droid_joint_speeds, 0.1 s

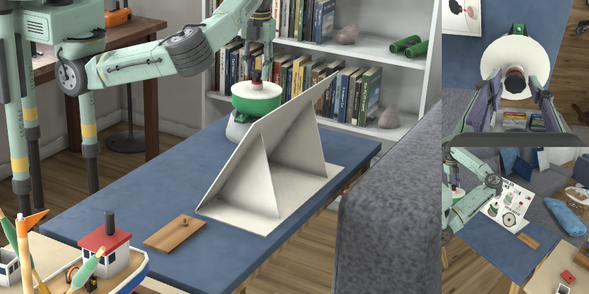R joints 6 107 -72 98 -70 104 1, 558 347 197, 0 0 -100, -99 -10 0, 44. Torso joints 568. Base. Camera 1509 -1378 862, -48 77 -42, 85 53 1

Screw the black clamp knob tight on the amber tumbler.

[-0.04, -0.14, 0.11, 0.00, -0.12, 0.13, -2.01, 0.63, 0.001, 0.000, 0.000, 0.00]
